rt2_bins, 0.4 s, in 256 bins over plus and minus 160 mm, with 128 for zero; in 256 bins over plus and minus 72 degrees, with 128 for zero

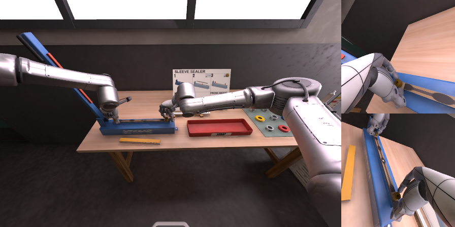R 636 21 90, -1 -1 -100, 67 74 -1, 13, tips 16 30 122, 18 72 123, 7 47 80, -11 44 71. L 625 323 90, 0 1 -100, -69 -73 0, 14, tips 16 -29 122, 18 -72 124, 7 -47 80, -11 -43 71. Base. Head 0 40. Camera 142 -1 550, 76 0 -65, 0 -100 0

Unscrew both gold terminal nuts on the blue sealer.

0 127 128 128 128 128 52 221 128 128 128 128 128 128 128 128 128 128 128 128 128 129 128 128 128 53 220 128 128 128 128 128 128 128 128 128 128 128 128 128 128 128 128 128
